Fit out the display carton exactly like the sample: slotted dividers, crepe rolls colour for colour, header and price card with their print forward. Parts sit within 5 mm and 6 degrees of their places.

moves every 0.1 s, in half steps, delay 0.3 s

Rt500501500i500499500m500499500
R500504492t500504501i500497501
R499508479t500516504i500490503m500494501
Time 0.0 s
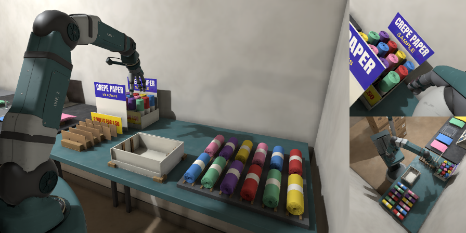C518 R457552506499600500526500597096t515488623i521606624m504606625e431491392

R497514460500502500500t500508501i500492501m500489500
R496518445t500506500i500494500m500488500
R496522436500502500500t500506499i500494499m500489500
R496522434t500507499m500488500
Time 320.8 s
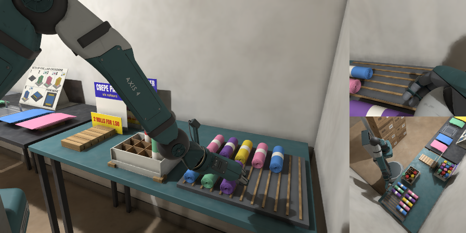C518 R541588390527569567588510454045t515517624i521577625m504577626e450481348

R501512498
R500510500
R500510500
R498512499
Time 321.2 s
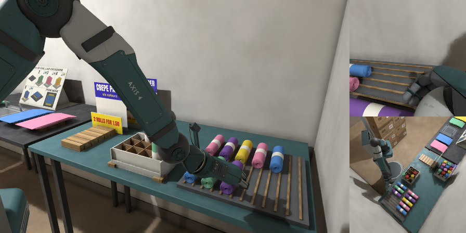C518 R541591390527569567588510454045t515517624i521577625m504577626e451483349

R498514499
R500512500
R500512500
R500512500
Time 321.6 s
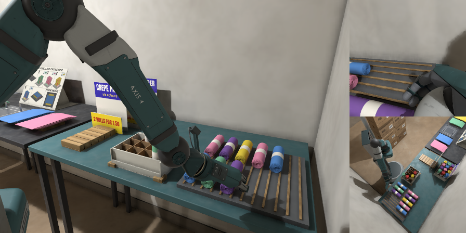C518 R541593390527569567588510454045t515517624i521577625m504577626e453484349

R498512499
R500512500
R500510500
R501506498
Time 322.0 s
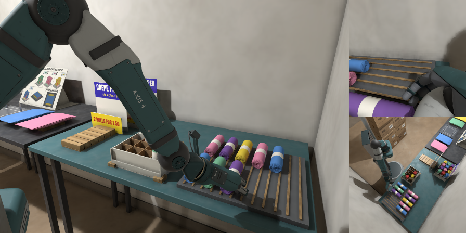C518 R541596390527569567588510454045t515517624i521577625m504577626e454486350

hold
hold
hold
Rt500505500i500495500m500494500
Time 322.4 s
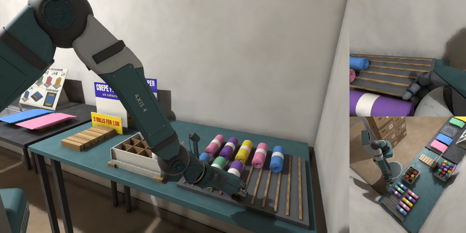C518 R541598390527569567588510454045t515517624i521577625m504577626e456487350

hold
Rt500505500i500495500m500494500
Rt500499500i500495500m500496500
R500500500t500501500i500499500m500499500
Rt500509498i500496499m500497498
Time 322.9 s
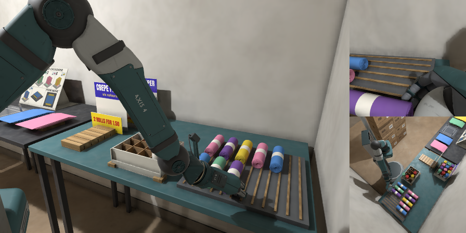C518 R541598390527569567588510454038t515520624i521573625m504572626e456487350

Rt501518496i500493498m501496498
Rt501520496i500490498m501494498
Rt501517496
Rt501518496i499489498m500492498
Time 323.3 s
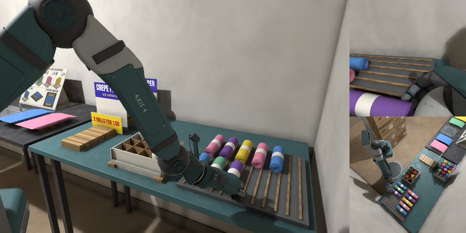C518 R541598390527569567588510454035t515521624i521571625m504571625e456487350

Rt501517496
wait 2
R500494500
R500488500
R502480501
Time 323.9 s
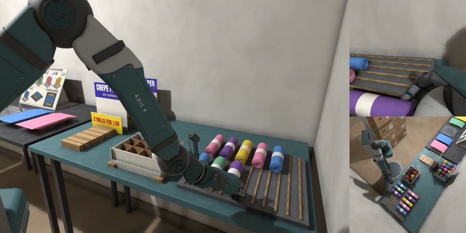C518 R541598390527569567588510454033t516522624i521571625m504571625e456487350

R502474501
R500470500
R499470502
R499472502
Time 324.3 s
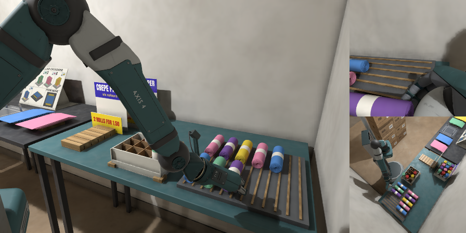C518 R542595390527569567588510454033t516522624i521571625m504571625e454486350

R502474501
R500484500
R500494500
hold
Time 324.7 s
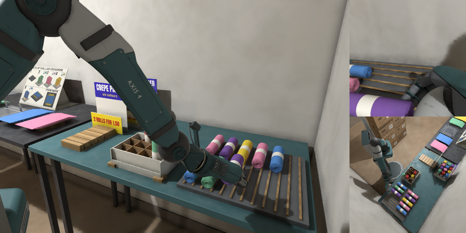C518 R541589390527569567588510454033t516522624i521571625m504571625e451482349

hold
R495490504498496499500
R490478510495494497500
R483466518492490498500
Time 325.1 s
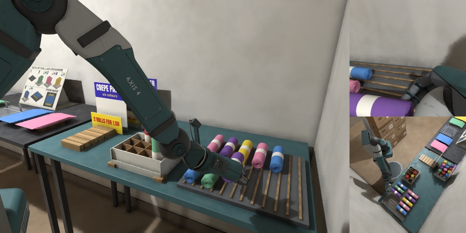C518 R542588390527569567588510454033t516522624i521571625m504571625e450481348

R478456522489486496500
R472442528485480494500
R466432534483478493500
R462424538482474492500
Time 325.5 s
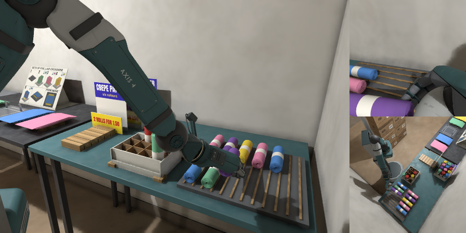C518 R539583392524572565591507459033t516522624i521571625m504571625e446479348

R460418541480472491500
R459418543480472491500
R459422543480472491500
R461432542480472491500
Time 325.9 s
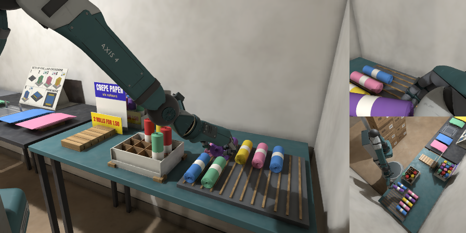C518 R532569398518579559597497474033t516522624i521570625m504571625e435472346

R463440539480472491500
R463448539480472491500
R463454539479472488500
R464458537480472486500
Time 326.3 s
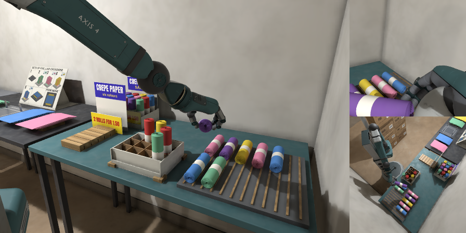C518 R524553406513586550599488496033t516522624i521570625m504571625e424467343

R465462535480472486500
R466466534481472489500
R468468535481472489500
R468472532482472487500
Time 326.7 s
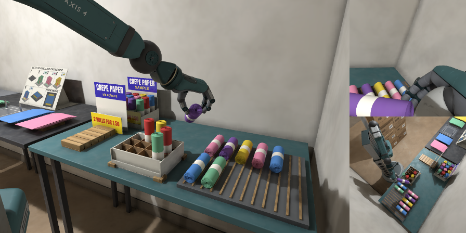C518 R517544413512591539596480518033t516522624i521570625m504571625e417465342

R468474532483472485500
R468474532481472484500
R466478531480472486500
R467482529482472487500
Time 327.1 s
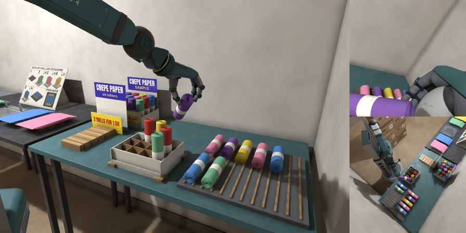C518 R510538419514595528588475540033t516522624i521570625m504571625e413464341

R469482530483472485500
R469482530484472484500
R469484530484472484500
R466486531483472485500
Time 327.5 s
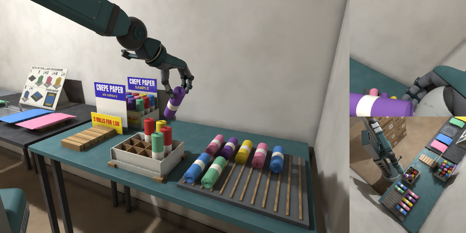C518 R504534424519596518575474561033t516522624i521570625m504571625e410464340

R468486532483472485500
R466486531484472484500
R464486530485470482500
R464488530485470482500
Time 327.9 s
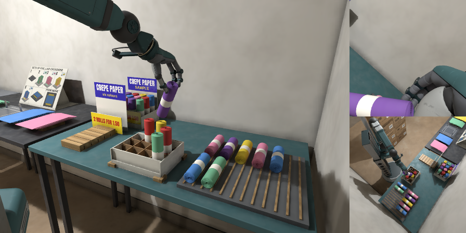C518 R498530430528595511558475578033t516522624i521570625m504571625e409464340

R463488532484472484500
R462490533486472485500
R460492537487470483500
R457492538487470483500
